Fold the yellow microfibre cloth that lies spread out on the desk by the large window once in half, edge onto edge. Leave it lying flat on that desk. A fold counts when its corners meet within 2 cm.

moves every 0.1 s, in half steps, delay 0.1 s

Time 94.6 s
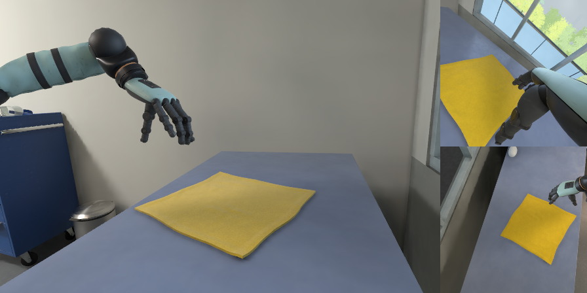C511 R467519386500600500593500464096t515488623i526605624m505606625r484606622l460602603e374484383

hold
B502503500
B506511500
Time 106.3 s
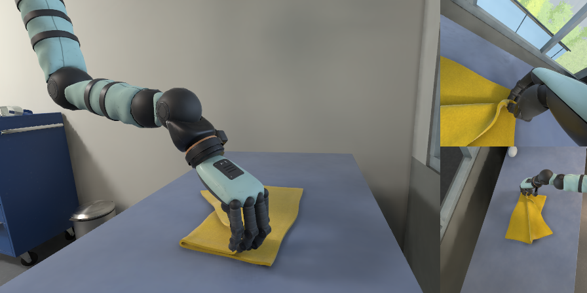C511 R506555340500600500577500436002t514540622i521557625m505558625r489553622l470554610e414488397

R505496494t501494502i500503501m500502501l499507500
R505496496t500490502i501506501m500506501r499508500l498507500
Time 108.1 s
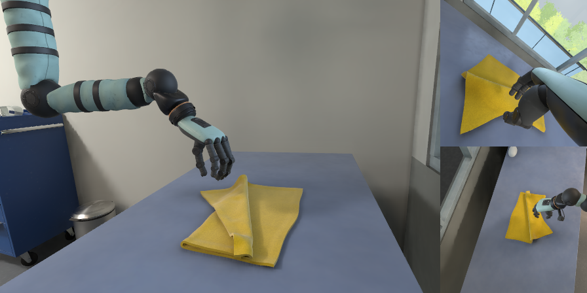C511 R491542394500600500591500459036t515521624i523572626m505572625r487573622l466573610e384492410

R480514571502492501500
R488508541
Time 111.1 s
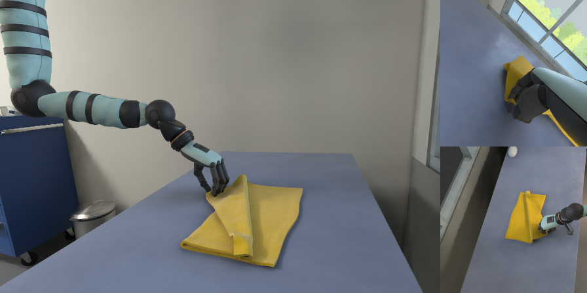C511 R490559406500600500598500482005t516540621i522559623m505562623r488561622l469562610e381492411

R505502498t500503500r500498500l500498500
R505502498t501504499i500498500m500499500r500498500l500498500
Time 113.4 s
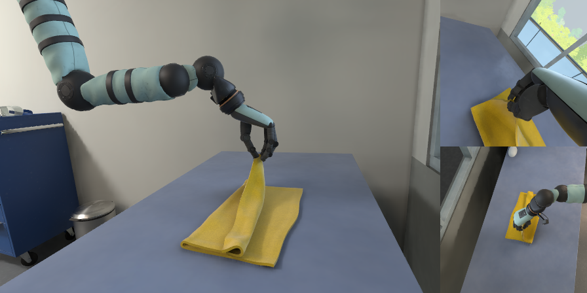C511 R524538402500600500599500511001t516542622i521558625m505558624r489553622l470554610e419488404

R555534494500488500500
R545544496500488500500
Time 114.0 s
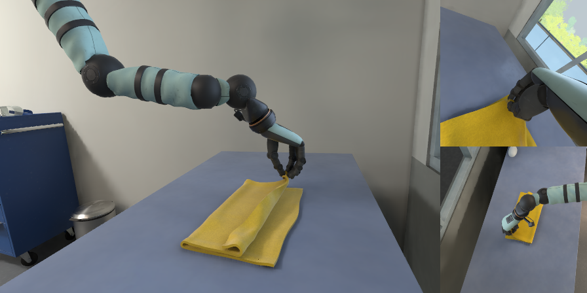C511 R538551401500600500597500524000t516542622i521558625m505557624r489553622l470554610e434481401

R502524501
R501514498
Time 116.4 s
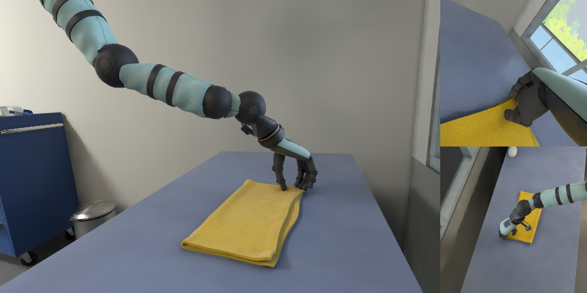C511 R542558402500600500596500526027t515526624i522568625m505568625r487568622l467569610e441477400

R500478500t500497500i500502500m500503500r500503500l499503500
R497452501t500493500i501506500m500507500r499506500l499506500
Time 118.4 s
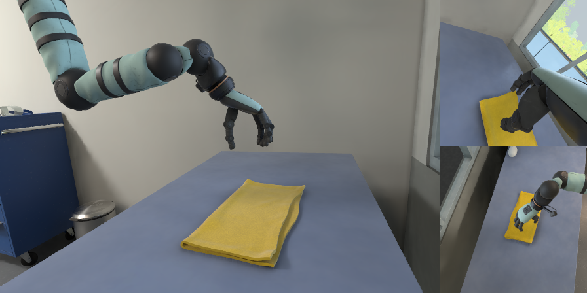C511 R514528404500600500596500526062t515508624i524585625m505585625r486585622l464586610e414489402

hold
hold
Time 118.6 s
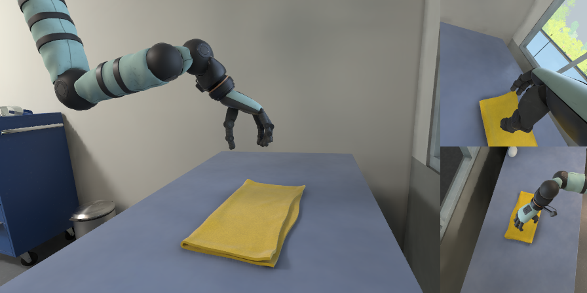C511 R514528404500600500596500526062t515508624i524585625m505585625r486585622l464586610e414489402

done
